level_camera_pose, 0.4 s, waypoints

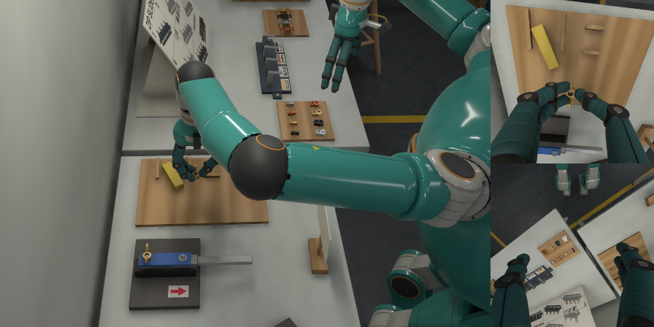R 232 730 1063, 0 100 0, -47 0 -88, 126, tips 0 -75 146, 12 74 147, -12 74 147. L -73 885 890, -1 100 0, 99 1 10, 5, tips 0 12 145, 12 -10 146, -12 -11 146. Camera 971, 2 69 72, 100 -3 0
R558682516500600500453500412126t500500500i500500500m500500500 L482721472499600500599501510005t500500500i500500500m500500500

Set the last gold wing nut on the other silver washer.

L481719463499600499585502552000t500491496i500507497m500507497
